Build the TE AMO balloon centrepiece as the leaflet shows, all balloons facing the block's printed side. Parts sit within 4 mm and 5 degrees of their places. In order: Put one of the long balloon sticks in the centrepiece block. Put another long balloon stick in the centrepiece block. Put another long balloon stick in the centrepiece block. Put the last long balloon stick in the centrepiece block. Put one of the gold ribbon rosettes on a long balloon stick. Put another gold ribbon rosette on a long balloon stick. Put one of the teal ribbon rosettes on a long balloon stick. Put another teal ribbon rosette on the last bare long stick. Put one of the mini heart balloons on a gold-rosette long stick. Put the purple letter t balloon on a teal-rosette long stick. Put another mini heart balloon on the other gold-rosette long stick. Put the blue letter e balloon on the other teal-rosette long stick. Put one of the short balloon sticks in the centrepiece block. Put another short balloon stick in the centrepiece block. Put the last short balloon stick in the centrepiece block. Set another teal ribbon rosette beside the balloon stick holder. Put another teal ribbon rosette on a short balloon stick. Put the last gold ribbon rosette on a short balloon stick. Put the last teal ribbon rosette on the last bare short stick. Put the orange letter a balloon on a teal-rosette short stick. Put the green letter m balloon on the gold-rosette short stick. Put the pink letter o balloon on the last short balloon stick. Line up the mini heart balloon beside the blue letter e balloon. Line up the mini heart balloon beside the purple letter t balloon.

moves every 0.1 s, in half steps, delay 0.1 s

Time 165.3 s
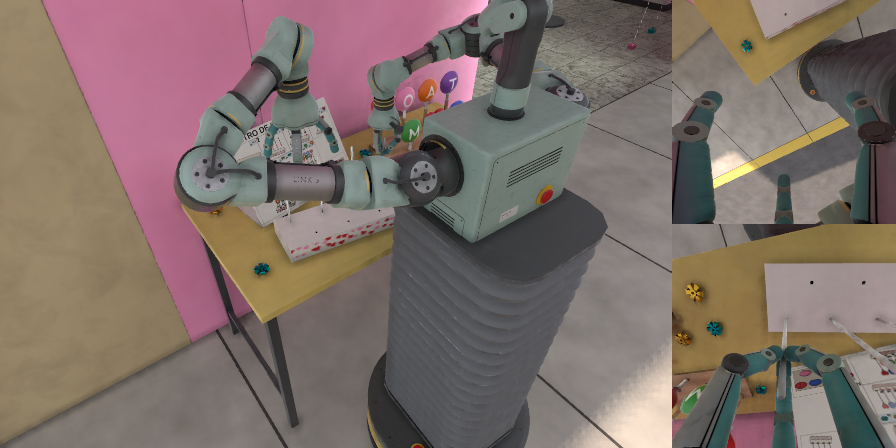C542 R532694551502600501401502510004t500490647i508504647m491505647e596614564 L477632447500600500585500553142t500582647i571459647m429459647e447603392

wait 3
Rt500501499i499500500m502499499
Rt500499500i500500501m500500501
Rt500498500i501501500m499501500
Rt500497500i502501500m497502500
Rt500496500i504502499m496502499
Rt500493500i507504500m493504500
Rt500491500i509506500m492505500
hold
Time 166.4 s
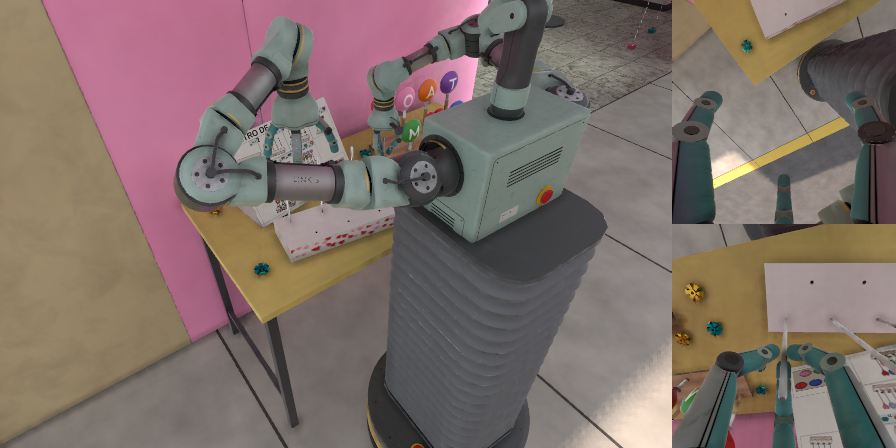C542 R532694551502600501401502510016t500483647i513507647m486508647e596614564 L477632447500600500585500553142t500582647i571459647m429459647e447603392

hold
Ri502501500
hold
hold
R504484498
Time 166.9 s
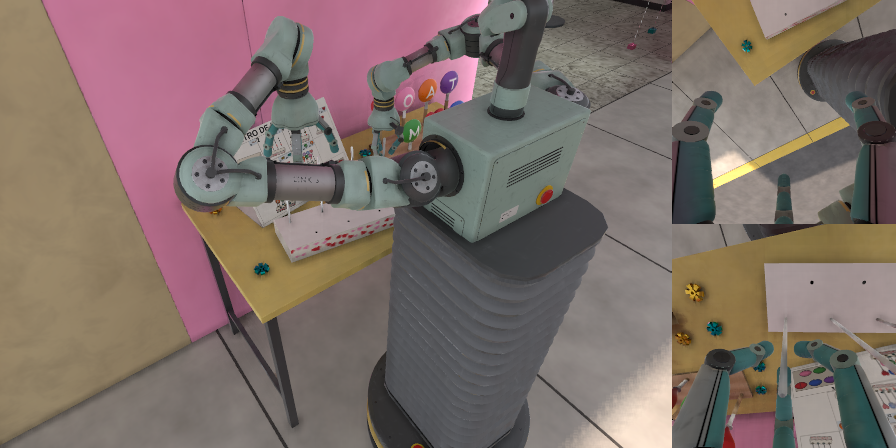C542 R532694551502600501401502510028t500478647i519511647m481511647e596614564 L477632447500600500585500553142t500582647i571459647m429459647e447603392

R504460498
R502430498
R502404498
R506400500500508500500
R512412505500522500500
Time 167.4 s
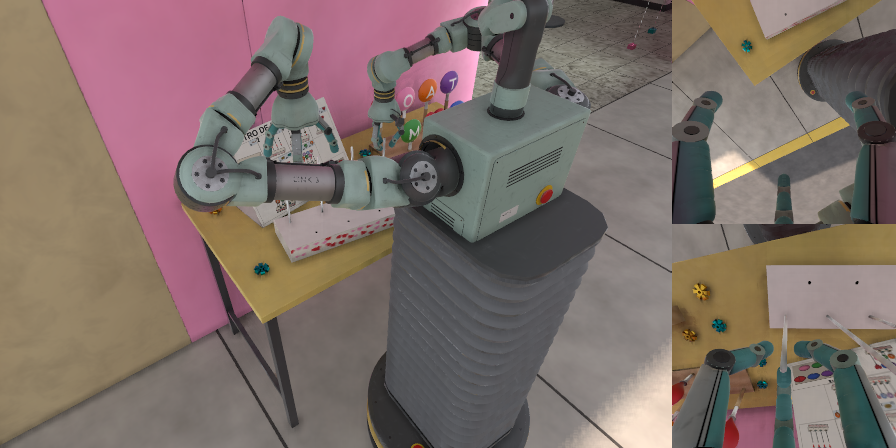C542 R532683551502600501401502510028t500478647i519511647m481511647e598605562 L477632447500600500585500553142t500582647i571459647m429459647e447603392

R521434515500536500500
R528456522500546500500
R536476530500548500500t500498500i502501500m499501500
R542494533500550500500
R551508537500550502500t500497500i503502500m497502500
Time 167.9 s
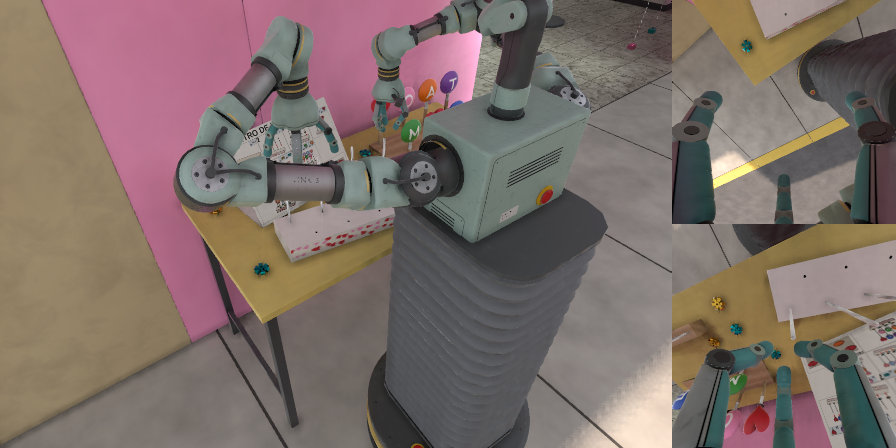C542 R536672554502600500407502536030t500477647i520511647m480512647e604597561 L477632447500600500585500553142t500582647i571459647m429459647e447603392

R557520540500550502500
R563532544500548500500t500496500i504502500m496502500
R565542548500548500500
R570552552500548500500t500496500i504502500m496502500
R574558555500550500500
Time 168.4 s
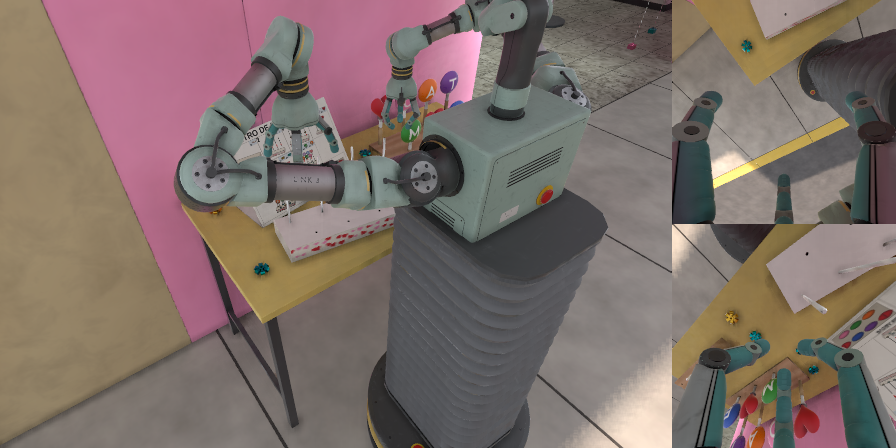C542 R546677562502600500422502563038t500472647i523514647m477514647e613598563 L477632447500600500585500553142t500582647i571459647m429459647e447603392

R576564555500550500500t500496500i504502500m496502500
R578570555502550500500
R580574553502548502500t500496500i504502500m496502500
R582578553502548502500
R584580557502548502500t500496500i504502500m496502500
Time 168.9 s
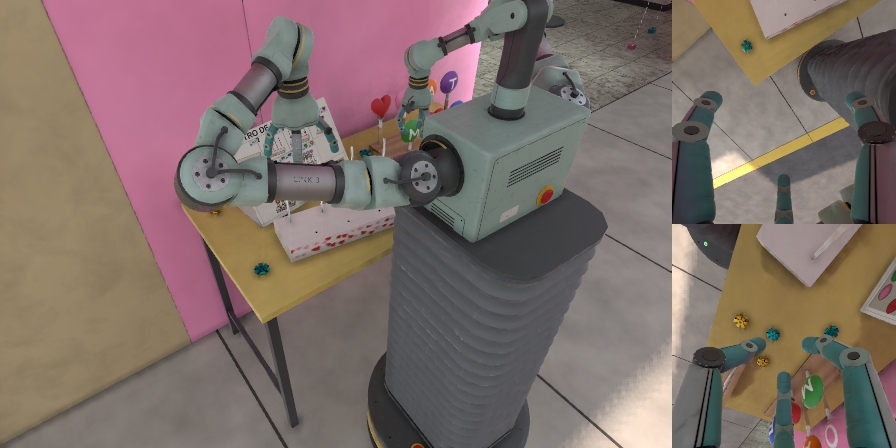C542 R561691573502600499449501586049t500467647i528516647m472516647e625605566 L477632447500600500585500553142t500582647i571459647m429459647e447603392

R584582559500550500500e561572508
R584584561500550500500t500495500i504503500m496502500e560574504
R584584561500550500500
R584586561502548500500m497502500
R584584565502548500500
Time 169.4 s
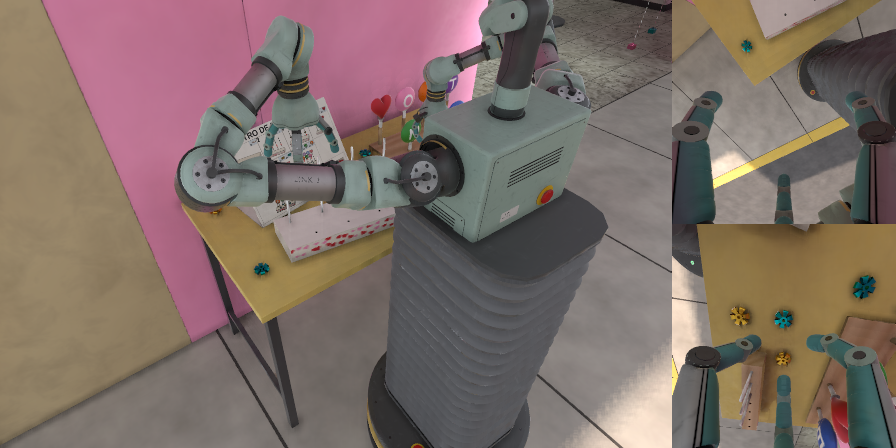C542 R577708585501600499481501598060t500461647i533519647m467519647e638618567 L477632447500600500585500553142t500582647i571459647m429459647e447603392

R584582565502548500500i501500500
R584580565502548502500
R578572559502544502500
R568558552502538502500
R551540539502528500500
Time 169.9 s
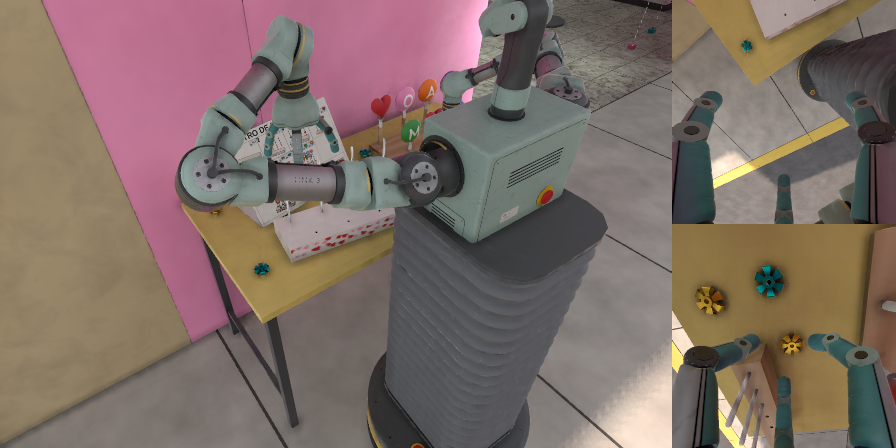C542 R595727599500600499518501598063t500461647i534520647m465520647e646631566 L478632447500600500585500553142t500582647i571459647m429459647e447603392

R530520522
hold
hold
hold
hold
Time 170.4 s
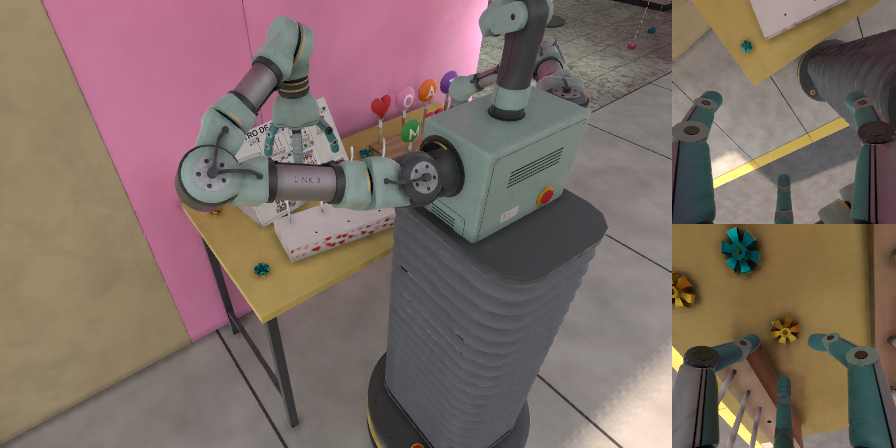C542 R600730604500600500527500596063t500461647i534520647m465520647e646633566 L478632447500600500585500553142t500582647i571459647m429459647e447603392

hold
hold
hold
R500498496
hold
hold
R500496498
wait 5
R498508498500492500500
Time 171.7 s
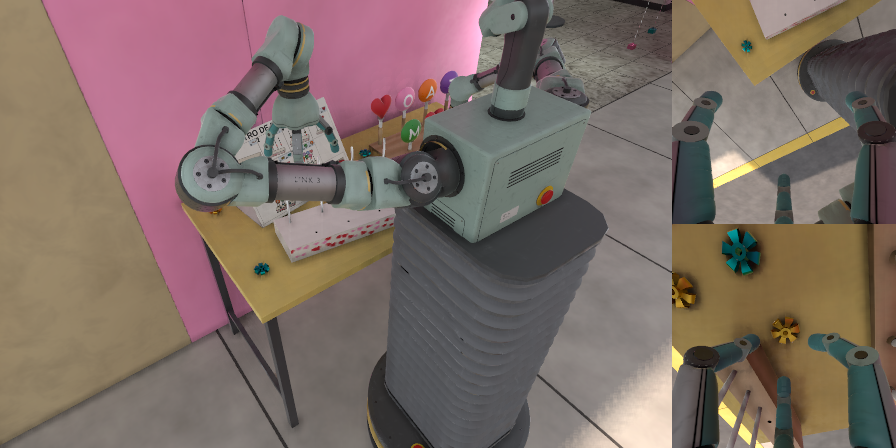C542 R600730603500600500527500596063t500461647i534520647m465520647e646633566 L478632447500600500585500553142t500582647i571459647m429459647e447603392

R494520496500482500500
R490534495500470502500
R486542495500464502500
R488548497500466502500
R492548497502474500500
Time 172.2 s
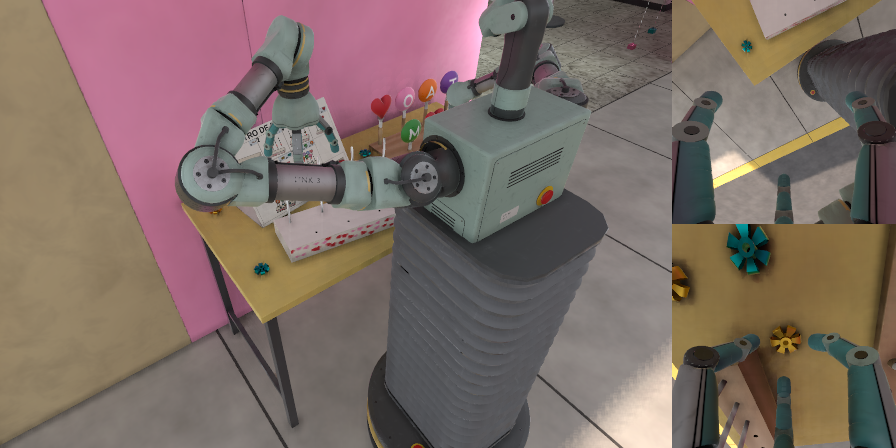C542 R598736603500600499511501599063t500461647i534520647m465520647e644637566 L478632447500600500585500553142t500582647i571459647m429459647e447603392

R496546498502484500500
R498544496
R502530498
R502516498
hold
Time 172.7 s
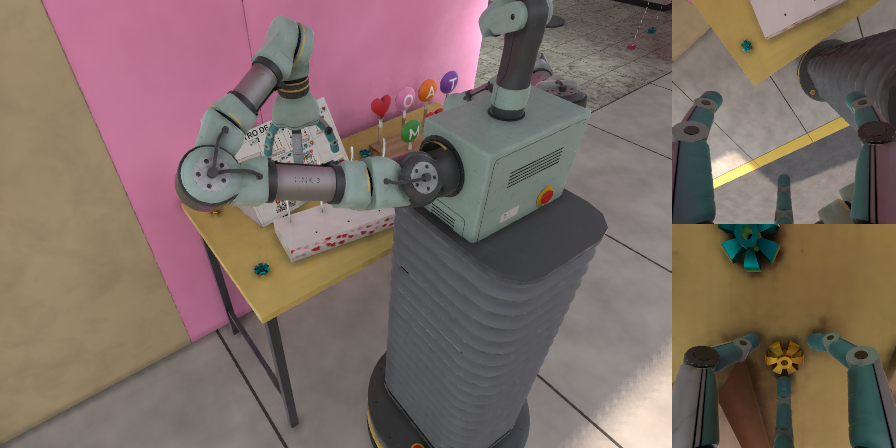C542 R597745603500600500502500600063t500461647i534519647m465520647e641643566 L478632447500600500585500553142t500582647i571459647m429459647e447603392

Rt500505500i496498500m505498500
Rt500513500i489494500m511494500
Rt500513500
Rt500513500i489494500m511494500
R502500498t500506500i495497500m506497500
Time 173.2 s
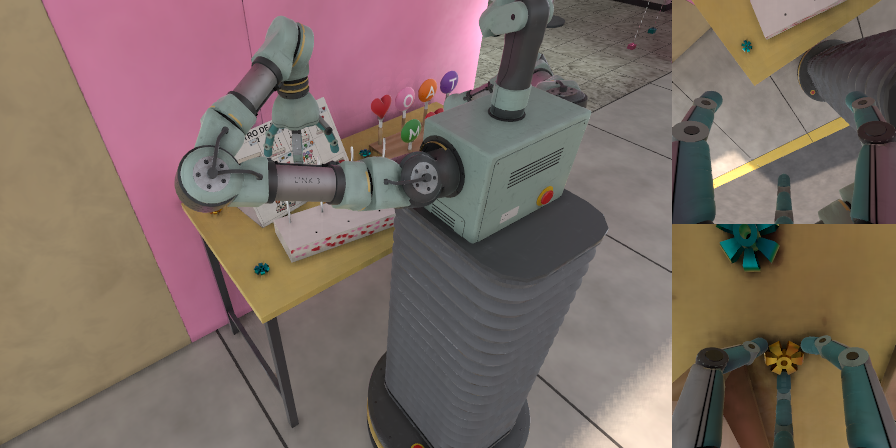C542 R597745603500600500502500600043t500472647i526514647m473515647e640644566 L477632447500600500585500553142t500582647i571459647m429459647e447603392

R502488498t500502499i497499499m503499499
R502472498t500504497i493496497m506497497
R502448498t500504498i494496497m505497497e508464503
R502432498t500506498i495496498m505496498
R502428498m504497499
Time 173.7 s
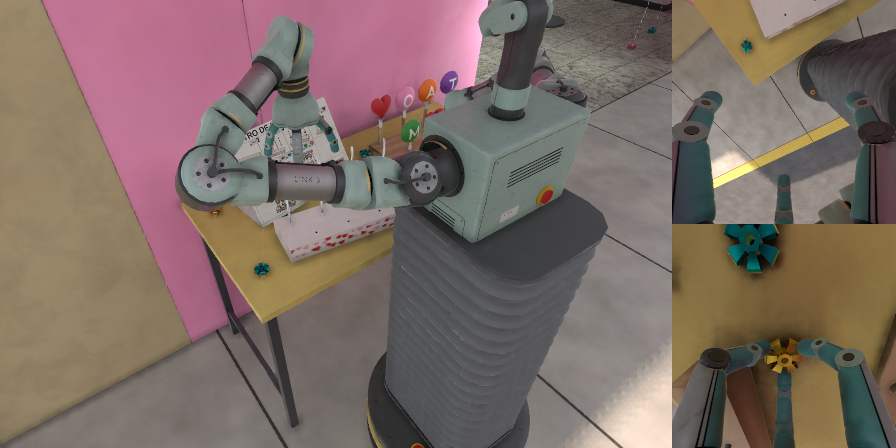C542 R597740603500600500502500600036t500474646i522513646m477514646e642641566 L478632447500600500585500553142t500582647i571459647m429459647e447603392

R502434496m505497499
R500454496
hold
Ri495497498
hold
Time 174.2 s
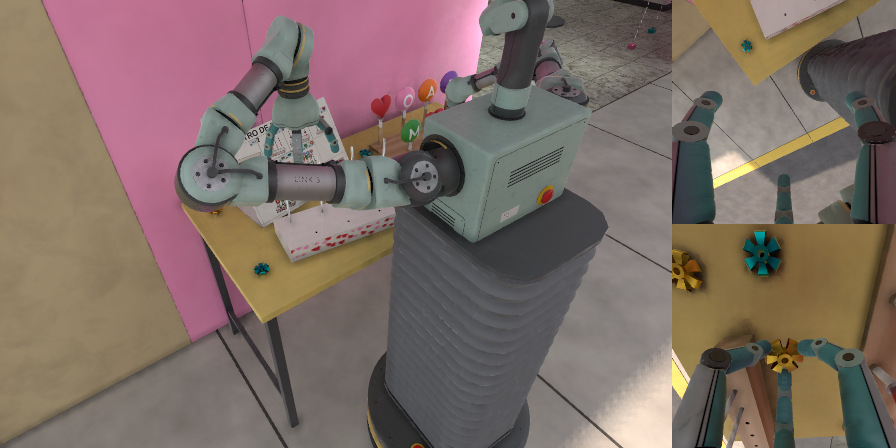C542 R597731603500600500502500600036t500475646i522513646m477514647e645634566 L478632447500600500585500553142t500582647i571459647m429459647e447603392

hold
Rm505496498
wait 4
R502482500
R502468500
R502456500
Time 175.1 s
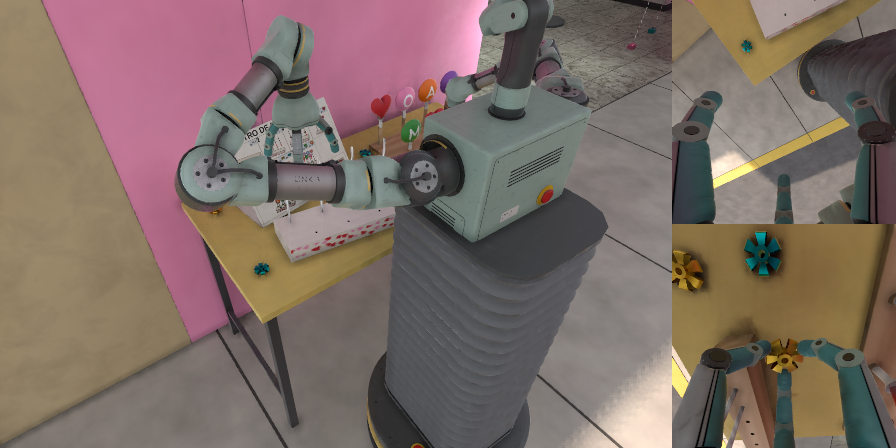C542 R597730603500600500502500600036t500475646i522513646m477514647e645634566 L478632447500600500585500553142t500582647i571459647m429459647e447603392

R500454498
R502466498
hold
R502492498
hold
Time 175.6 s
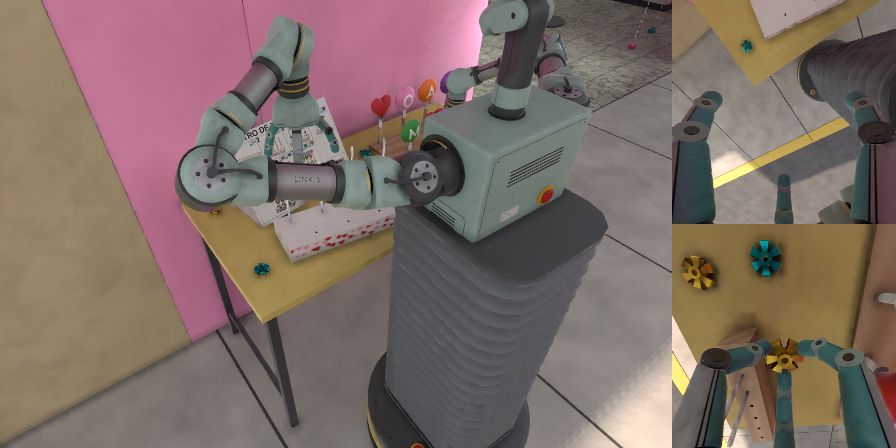C542 R597723603500600500502500600036t500475646i522513646m477514647e647630566 L478632447500600500585500553142t500582647i571459647m429459647e447603392

hold
B500500502
B500501510
B500503522
B500504533
R498496496500500500500 B499505543
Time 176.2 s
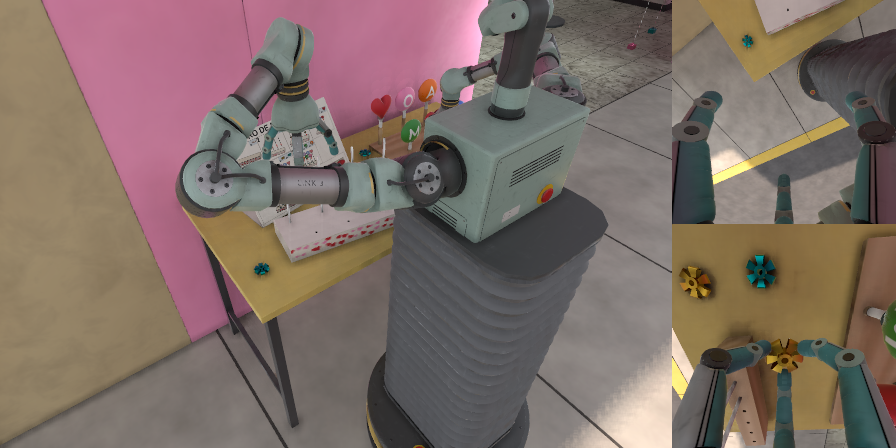C542 R590723603499600500498500600036t500475646i522513646m477514647e643630567 L477631443500600500583501556142t500582647i571459647m429459647e448603388

B499507553
B499508561
B499508568
B499509573
B499510577
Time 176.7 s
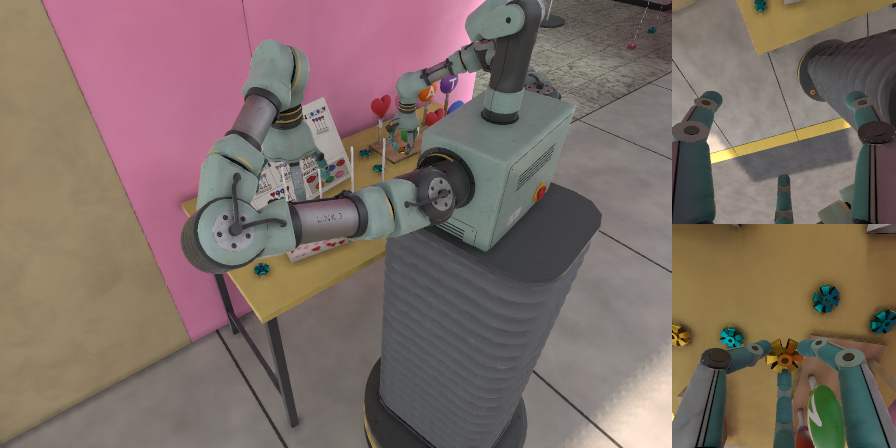C542 R551723598500600500476500597036t500475646i522513646m477514646e613630575 L476632417500600500568500573142t500582647i571459647m429459647e459603359

B498510579
B498509579
B499509576
B499509573
B499509568
